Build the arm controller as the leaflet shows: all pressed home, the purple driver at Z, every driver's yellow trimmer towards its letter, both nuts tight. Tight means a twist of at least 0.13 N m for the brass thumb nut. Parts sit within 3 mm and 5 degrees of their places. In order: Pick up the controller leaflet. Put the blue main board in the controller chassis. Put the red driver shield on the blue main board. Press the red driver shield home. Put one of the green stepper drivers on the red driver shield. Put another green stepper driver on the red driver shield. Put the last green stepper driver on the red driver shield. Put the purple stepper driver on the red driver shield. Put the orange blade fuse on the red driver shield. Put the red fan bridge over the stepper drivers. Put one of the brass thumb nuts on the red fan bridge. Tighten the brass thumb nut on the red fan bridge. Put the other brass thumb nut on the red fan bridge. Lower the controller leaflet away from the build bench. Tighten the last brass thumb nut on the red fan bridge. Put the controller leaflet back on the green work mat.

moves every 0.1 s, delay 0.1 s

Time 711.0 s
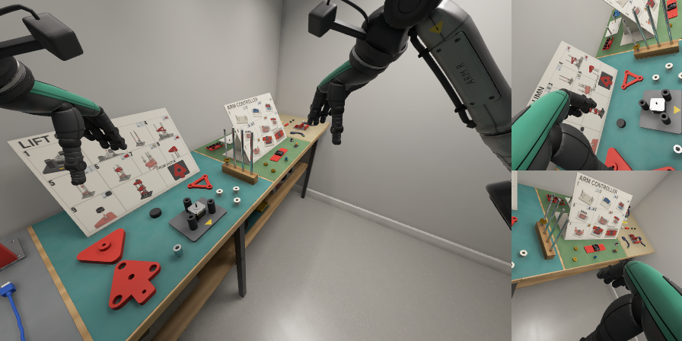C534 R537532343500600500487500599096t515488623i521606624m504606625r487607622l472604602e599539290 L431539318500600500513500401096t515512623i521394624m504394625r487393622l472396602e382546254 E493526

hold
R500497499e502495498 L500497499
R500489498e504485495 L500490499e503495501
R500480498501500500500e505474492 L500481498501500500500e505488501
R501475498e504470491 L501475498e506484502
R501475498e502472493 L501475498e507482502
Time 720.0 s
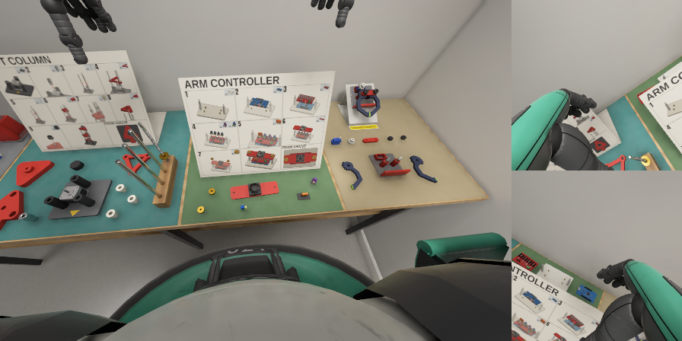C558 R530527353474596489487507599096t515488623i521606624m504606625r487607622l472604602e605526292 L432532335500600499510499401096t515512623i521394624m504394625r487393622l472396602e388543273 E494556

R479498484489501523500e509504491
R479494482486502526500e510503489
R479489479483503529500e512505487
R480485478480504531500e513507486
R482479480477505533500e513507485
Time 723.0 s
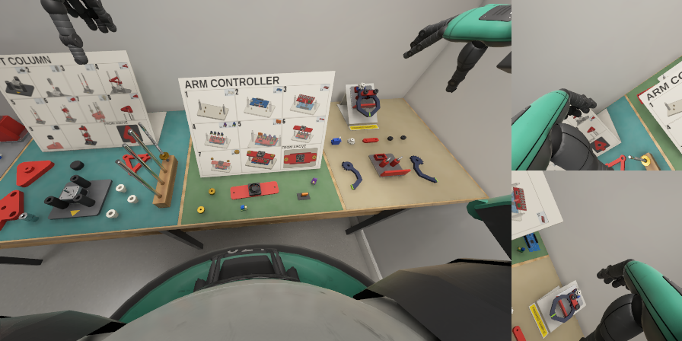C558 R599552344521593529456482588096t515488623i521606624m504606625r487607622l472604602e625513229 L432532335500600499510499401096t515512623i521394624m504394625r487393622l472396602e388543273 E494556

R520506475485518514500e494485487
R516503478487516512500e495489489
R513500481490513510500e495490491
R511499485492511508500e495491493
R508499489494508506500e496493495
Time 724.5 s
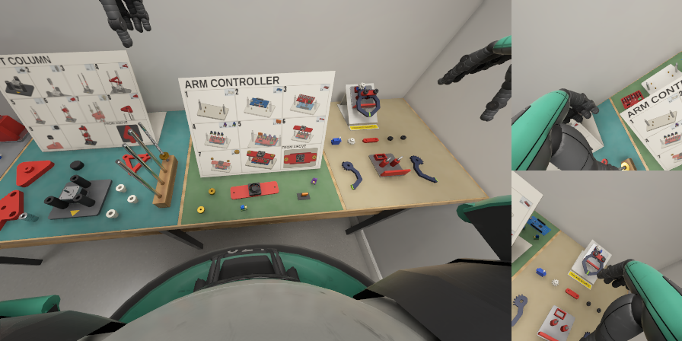C558 R608554330500600500491500600096t515488623i521606624m504606625r487607622l472604602e621506222 L451532347509598484511483402071t515496624i521411626m504409625r488408622l472405607e398531285 E494556

L545500531490498493500t500488500i500506500m500505500r500507500l500509502e533470522
L544500530490498493500t500497500i500502500m500502500r500502500e541478523
L545499530491499493500t500498500i500503500m500505500r500504500e547485522
L545500529491499493500t500493500i500503500m500502500r500502500l500499499e551486519
L541503527490498493500t501477496i500511499m500506499l499497498e553485515
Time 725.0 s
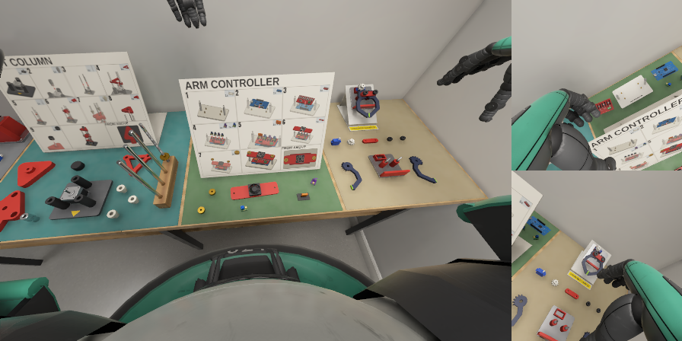C558 R608554330500600500491500600096t515488623i521606624m504606625r487607622l472604602e621506222 L475532363522591465511462408059t515488625i521415626m504414625r488415622l473417611e422519297 E494556

Re500500500 L537502524491498493500t500499500i500501500m500501500e554480509
L533510520493498494500t500510500i500498500m500501500e549486505
L529521515495499496500
L522531508497499498500
L514536501
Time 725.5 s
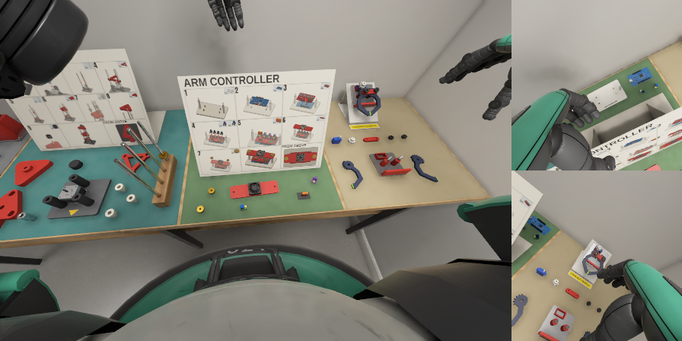C558 R608553329500600500491500600096t515488623i521606624m504606625r487607622l472604602e621506222 L492539372530583454509449414058t515490624i521417625m504416625r488415622l473417611e445514300 E494556

L507540496
L504539494
L505535493
L507529491
L509525488
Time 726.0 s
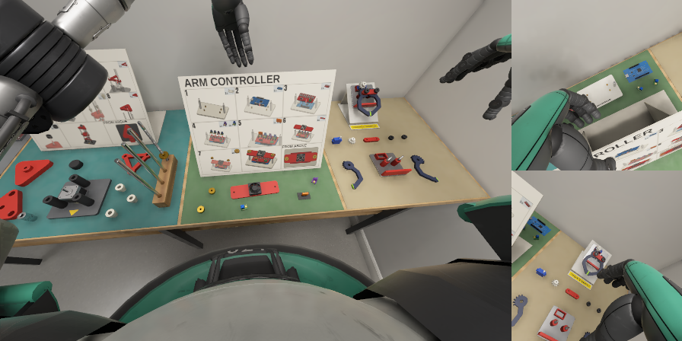C558 R608553329500600500491500600096t515488623i521606624m504606625r487607622l472604602e621506222 L496559368530584454509450414059t515490624i521417625m504416625r488415622l473417611e437528301 E494556

L510524487
L509523487e491514497
L508523487e491512497
L506520488
L505516491
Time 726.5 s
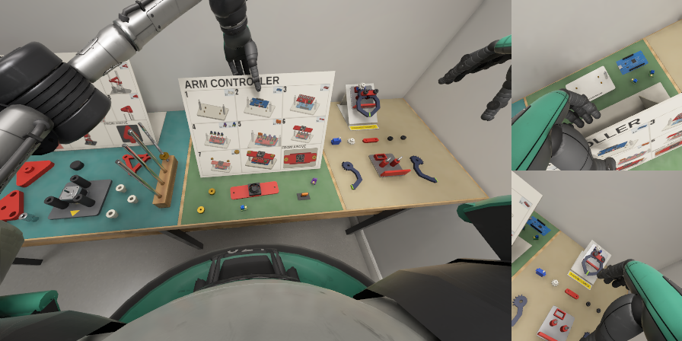C558 R608554330500600500491500600096t515488623i521606624m504606625r487607622l472604602e621506222 L501572362530584454509450414059t515490624i521417625m504416625r488415622l473417611e431537300 E494556

L504507496
L501503499
hold
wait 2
Lt500496500i500503500m500503500r500503500l499495498
Lt500494500i500505500m500505500r500505500l499497498
